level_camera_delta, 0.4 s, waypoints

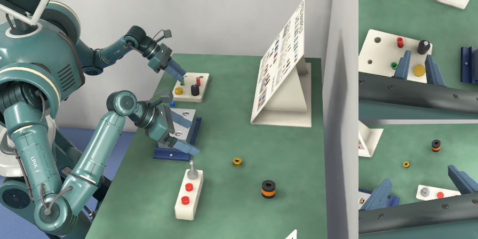R -31 764 998, 76 64 12, 15 0 -99, 110. L -61 856 1480, 71 69 -15, -21 0 -98, 29. Base. Camera 1799, -5 58 82, 100 8 0

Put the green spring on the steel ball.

R500500500 L500518547501486502500
